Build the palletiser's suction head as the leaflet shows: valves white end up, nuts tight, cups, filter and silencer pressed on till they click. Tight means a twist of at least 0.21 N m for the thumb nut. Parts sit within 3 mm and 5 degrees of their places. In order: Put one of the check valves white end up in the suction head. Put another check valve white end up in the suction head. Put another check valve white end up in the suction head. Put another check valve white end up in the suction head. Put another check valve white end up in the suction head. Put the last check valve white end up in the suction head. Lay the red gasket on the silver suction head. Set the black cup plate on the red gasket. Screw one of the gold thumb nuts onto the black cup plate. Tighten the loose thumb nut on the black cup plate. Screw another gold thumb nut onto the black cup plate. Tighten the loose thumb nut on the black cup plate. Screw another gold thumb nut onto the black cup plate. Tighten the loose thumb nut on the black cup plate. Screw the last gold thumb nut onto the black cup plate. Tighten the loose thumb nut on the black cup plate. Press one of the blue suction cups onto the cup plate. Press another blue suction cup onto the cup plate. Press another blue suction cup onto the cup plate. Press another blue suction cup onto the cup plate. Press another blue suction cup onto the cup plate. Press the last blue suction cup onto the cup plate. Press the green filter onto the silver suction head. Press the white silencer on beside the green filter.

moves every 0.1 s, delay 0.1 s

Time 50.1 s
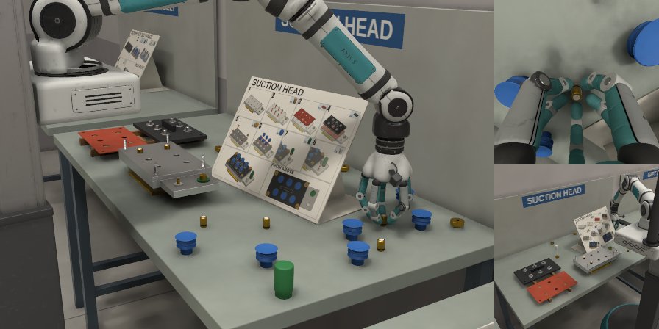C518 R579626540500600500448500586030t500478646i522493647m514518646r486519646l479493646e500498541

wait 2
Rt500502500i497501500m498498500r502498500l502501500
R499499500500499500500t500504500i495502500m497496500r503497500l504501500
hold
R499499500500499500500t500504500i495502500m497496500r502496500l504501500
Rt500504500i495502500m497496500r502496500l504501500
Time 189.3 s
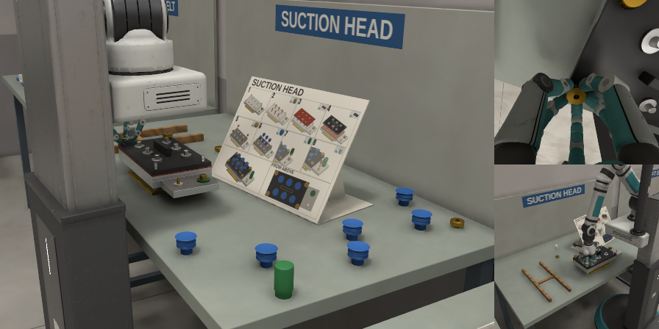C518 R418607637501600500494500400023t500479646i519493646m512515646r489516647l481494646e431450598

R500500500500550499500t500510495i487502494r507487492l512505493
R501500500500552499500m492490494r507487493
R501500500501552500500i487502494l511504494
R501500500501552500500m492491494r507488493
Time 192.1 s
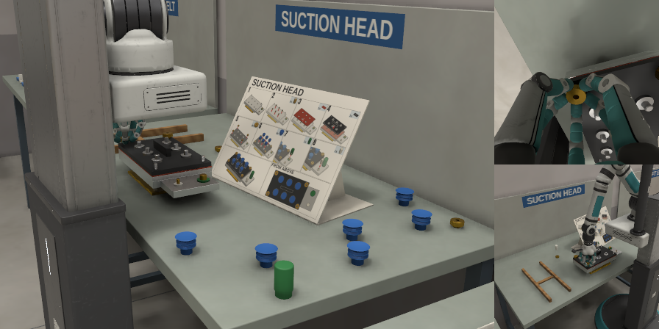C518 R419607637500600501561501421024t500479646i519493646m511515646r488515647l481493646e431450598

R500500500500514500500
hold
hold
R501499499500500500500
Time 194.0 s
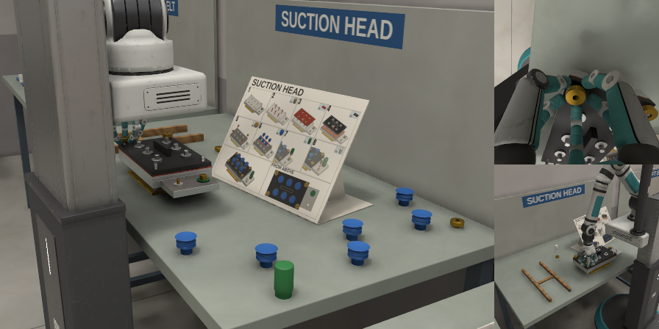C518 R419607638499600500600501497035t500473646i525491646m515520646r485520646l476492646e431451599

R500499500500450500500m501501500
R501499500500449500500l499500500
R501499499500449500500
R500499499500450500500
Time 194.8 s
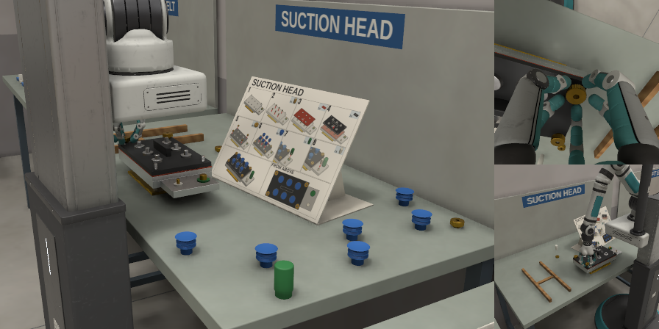C518 R419607638500600499504501600038t500473646i525491646m516521646r484522646l475492646e431451599

R500499499500447500500
R500499499500447500500
R500499499500447500500
R500499499500448500500
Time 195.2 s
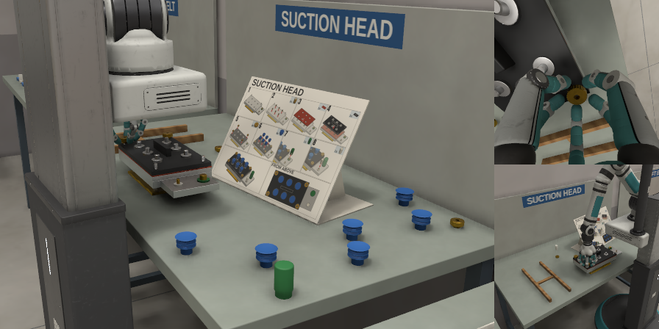C518 R419607638500600499430501572038t500473646i525491646m516521646r484522646l475492646e431451599

R500499499500448500500
R500499499500448501500
R501499499500449501500
R501499499500450500500
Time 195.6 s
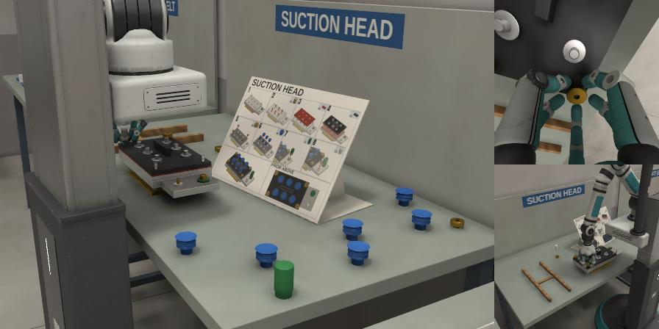C518 R419607638500600499400500490038t500473646i525491646m516521646r484522646l475492646e431451599

R501499499501450500500
R500499499501449501500
R500499499500449500500
R501499499500450500500
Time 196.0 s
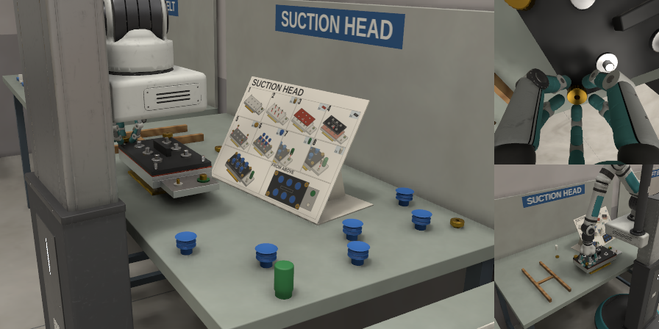C518 R419607638500600500429500430038t500473646i525491646m516521646r484522646l475492646e431451599

R501499499500450500500
R501499499500450500500
R500499499500458500500
R500499499500478500500
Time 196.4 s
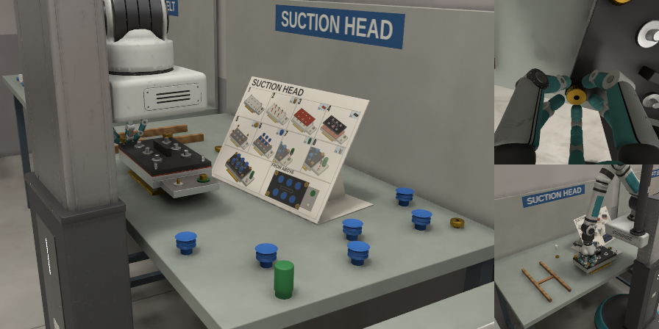C518 R419607638500600500496500400038t500473646i525491646m516521646r484522646l475492646e431450599

R500499499500494500500
hold
R501500500
Rt500502500i498501500m499498500r501498500l501501500
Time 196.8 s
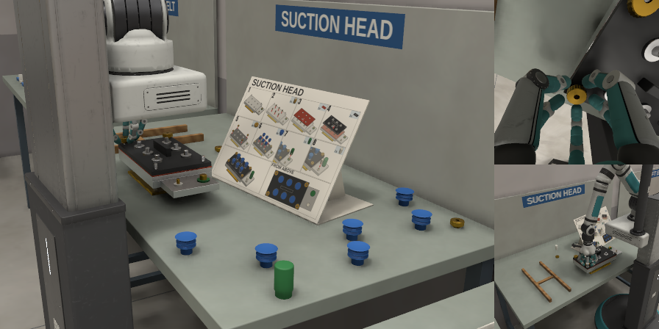C518 R419607638501600500508500400038t500473646i525491646m516521646r484522646l475492646e431450598

R501499499500501500500t500504500i496502500m497497500r503496500l503501500
R500499499500502500500i496502500m497497500
R500499499500503500500t500504500i495502500m497497500r503496500l504501500
R500499499500503500500t500504500i495501500m497496500r503496500
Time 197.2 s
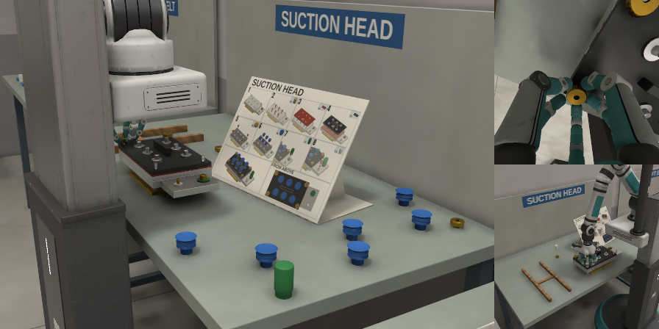C518 R419607638501600500506500400030t500477646i522493647m513519646r486519647l477493646e431451599

R501499499500503501500t500504500i495501500r501498500l504501500
R501500499500510501500t500499501i499500500m501500500r500500499l504501501
R500500499500529500500t500501500i498501499m499498499r502497499l501500500
R500500499500544499500t500504498i493503497m496494497r505493497l504501498
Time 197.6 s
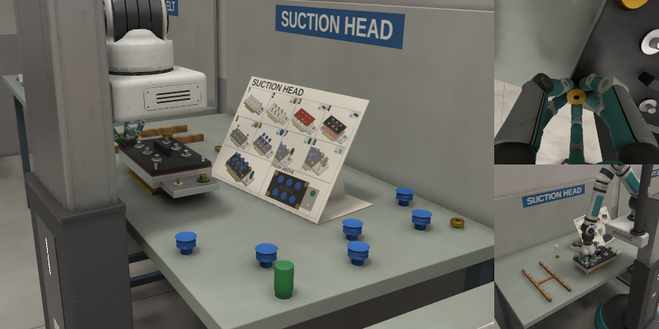C518 R419607638500600499491499400028t500478647i520493647m513517647r487519647l479493647e431450599

R500500499500549500500t500508496i489504494m492491495r507489495l509502495
R500500500500550500500t500510495i487505493m491490494r508488493l511503494
R501499500500550500500
R500499500501550500500t500509496m491491494
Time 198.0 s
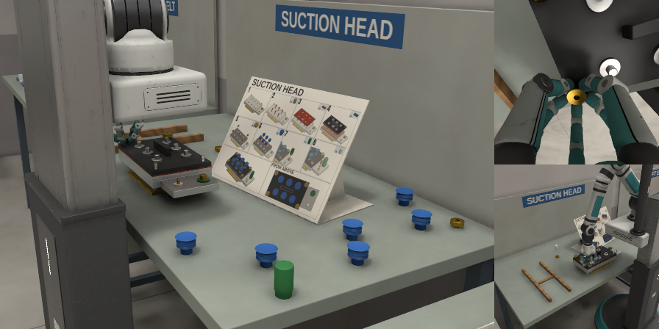C518 R419607638500600499426499433025t500480646i519493647m513516646r488517647l481494646e431451599

R500499500501551499500
R500499500500551500500
R500499500500550500500
R501499500500550500500
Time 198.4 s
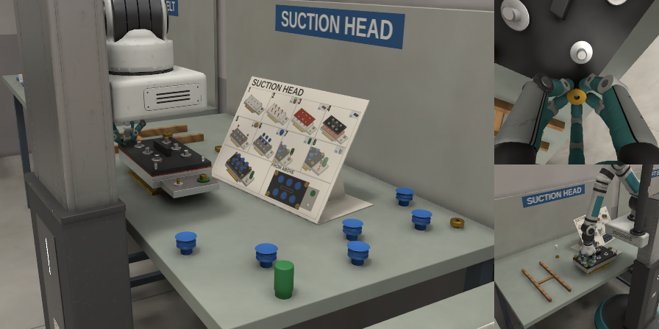C518 R419607638500600500400500504025t500480647i519493647m513516646r488517647l481494646e431451599

R501499500500550500500
R501499500500550500500
R501499500500550500500
R501499500500551500500
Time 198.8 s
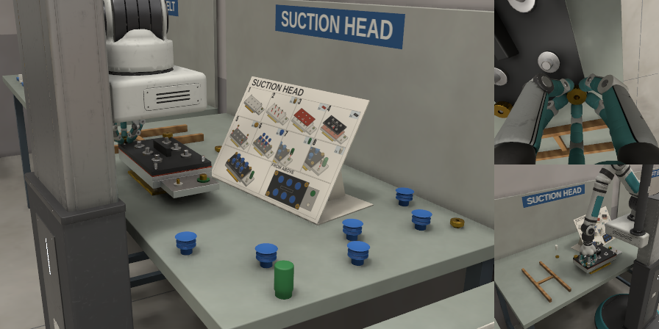C518 R419607638500600499431500572025t500480647i519493647m513516646r488517647l481494646e431451599

R501499500500551500500i488505493m490492494r507490494l510502495
R501499500500550499500
R501499500500550499500
R501499500501550500500
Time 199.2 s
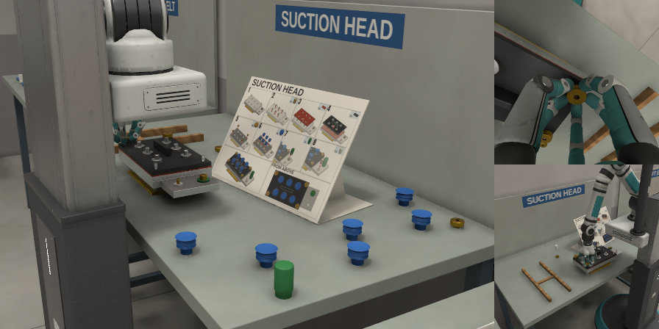C518 R419607638500600499511501599025t500480647i519494647m512516646r488516647l481493646e431451599

R501499500501550500500
R501499500500550500500
R501499500500550500500
R501499500500551500500
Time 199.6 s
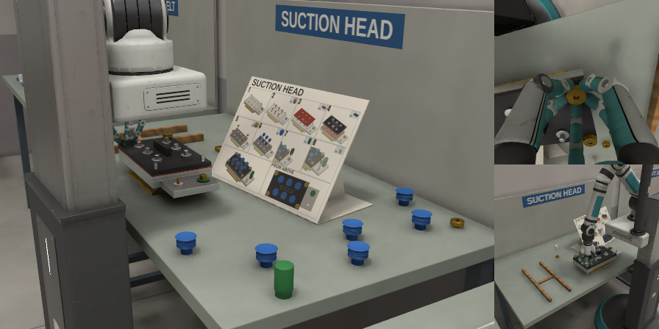C518 R419607638500600500570500571025t500479647i519494646m511516646r487516647l481493646e431451599

R501499499500551500500
R501499499500550500500
R501499499500550500500t500509495i488504494m492492494r509491494
R501499499500550500500
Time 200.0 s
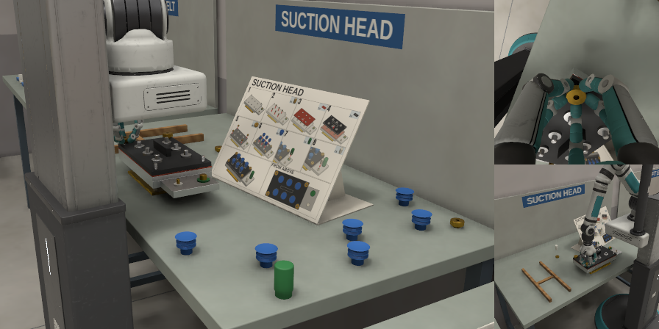C518 R419607638500600499600500501025t500480647i519494646m511516646r487516647l481493646e431451599

R501499499500550500500
R501499499500550499500
R500499499500550499500
R500499499501541500500
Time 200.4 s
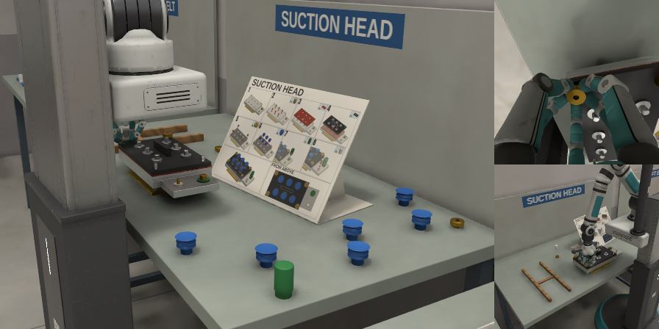C518 R419607638500600499573499431025t500480646i519494646m511516646r488517647l481493646e431451599

R501499499501521500500
Rl511503494
Ri490503495m493492496r508491495l510503495
Rt500507497i492502497m494495497r506493496l507502496
Rt500504498i496501498m497497498r504496498l504501498
R500499499500498500500t500501500i499500500m500499500r501499500l501500500
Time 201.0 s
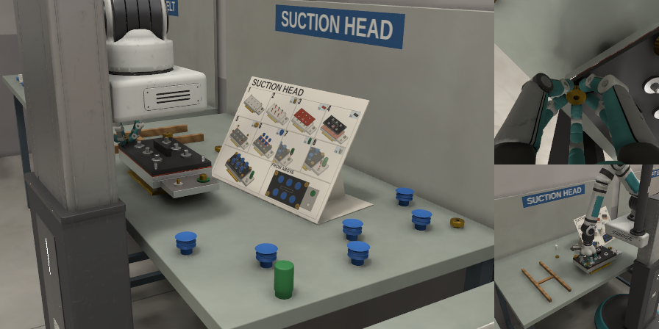C518 R419607638500600500551500414025t500480646i519494647m512516647r488517647l480493646e431451599

R500499499500497500500t500499500i500500499m500500499r500500499l500499500
R501499500500497500500i500500499r500500499l499500500
R501500500500488500500t500499499i500500499m500501499r500501499
R500499499500470500500i501500500r500501500l499500500
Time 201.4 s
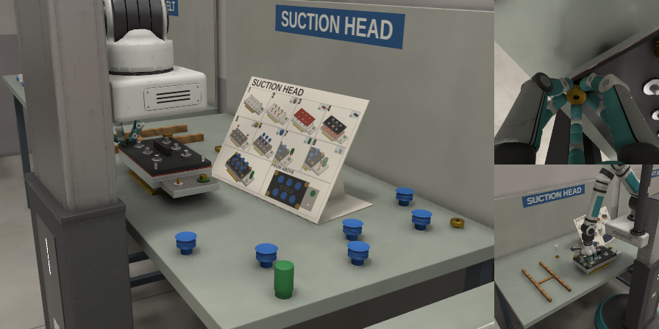C518 R419607638500600500554499416028t500478647i520493647m512517646r486518647l479492647e431451599

R500499499500455501500t500496500i505498500m503504500r498504500l496499500
R500499499500450501500l495499499
R501499499500450500500l497499499
R501499499500450500500l499500500
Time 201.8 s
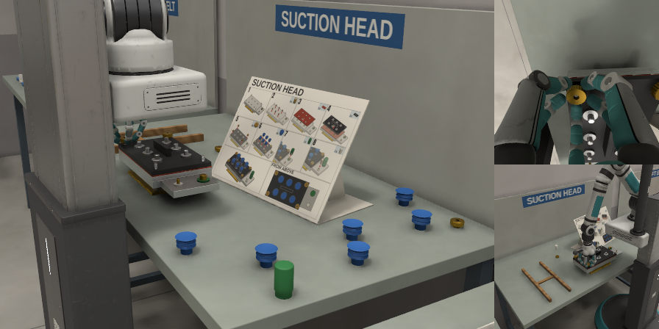C518 R419607638500600500592500461034t500475646i523492646m514520646r485521647l476492646e431451599

R500500499500450500500t500499500i501500500
R500500500500450500500
R500499500500449500500
R501499499500449501500m501500500
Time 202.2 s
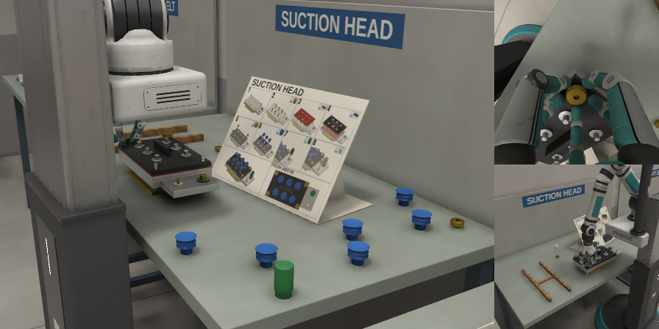C518 R419607638501600500593500536037t500473646i525492646m515521646r484522647l475491646e431451599

R501499499500450501500
R501499499500450500500
R500499499500450500500
R500500499500450500500
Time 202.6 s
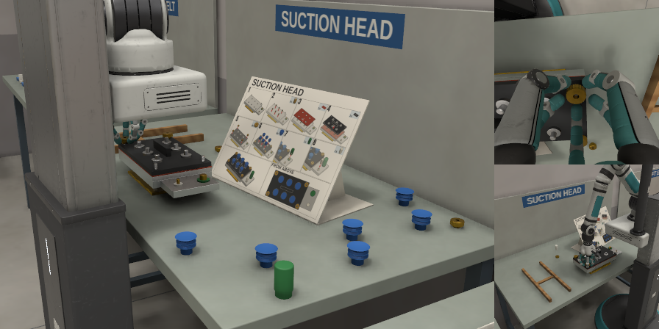C518 R419607638500600500532500595038t500473646i525492646m516521646r484522647l475492646e431451599

R501500499500450500500
R501499499500450500500
R500499499500450500500
R500499499500450500500
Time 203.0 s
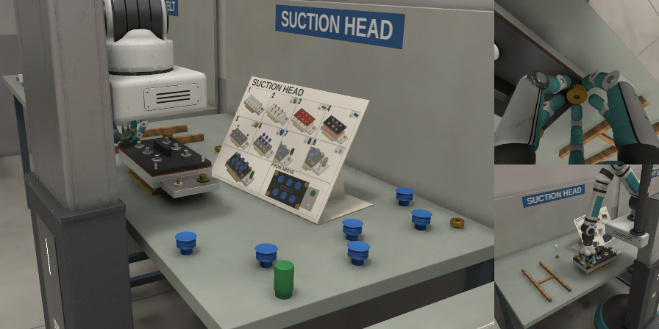C518 R419607638500600500466500594038t500473646i525492646m516521646r484522647l475492646e431451599

R500499499500449500500
R501499499500449500500
R501500499500450500500
R500500499500450500500
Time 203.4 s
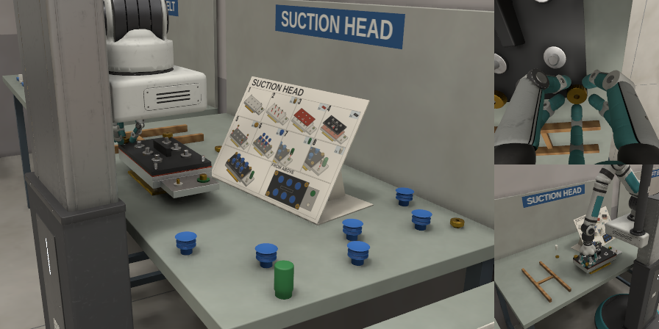C518 R419607638500600500410500543038t500473646i525492646m516521646r484522647l475492646e431451599

R500499500500450500500
R500499499500450500500
R501499499500450500500
R501499499500450500500
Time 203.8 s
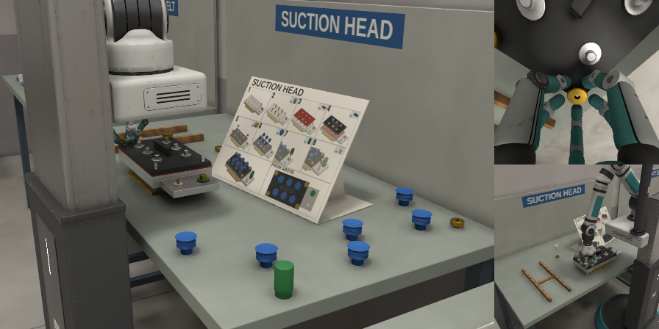C518 R419607638500600500405500469038t500473646i525492646m516521646r484522647l475492646e431451599

R500499499500450500500
R500499499500450500500
R500499500500449501500
R501500500500449501500
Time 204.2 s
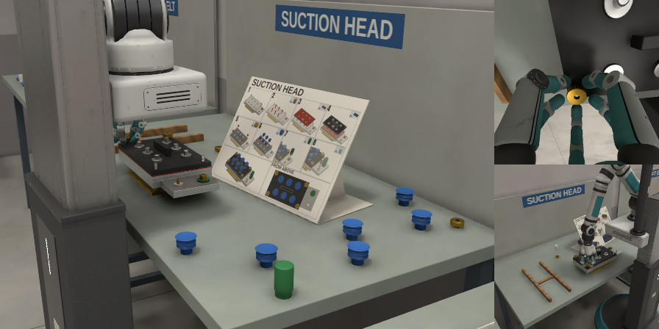C518 R419607638501600500454500411038t500473646i525492646m516521646r484522647l475492646e431451599

R501500499500462500500
R501499499500482500500
R500499499
hold
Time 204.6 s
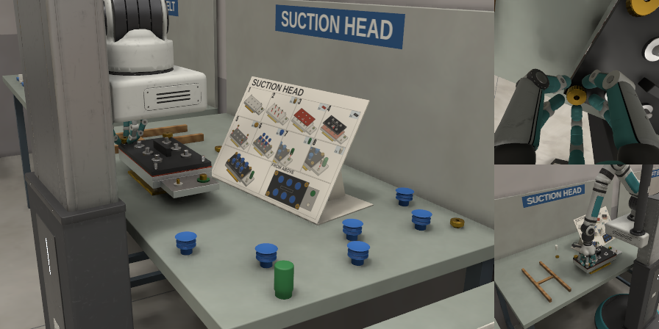C518 R419607638500600499507499400038t500473646i525492646m516521646r484522647l475492646e431451599

hold
R501499499500501500500t500503500i497501500m498498500r502497499l502501500
R501499499500502500500t500505500i496501500m497497500r503495499l504501500
R500499499500503500500i496501500r503496500
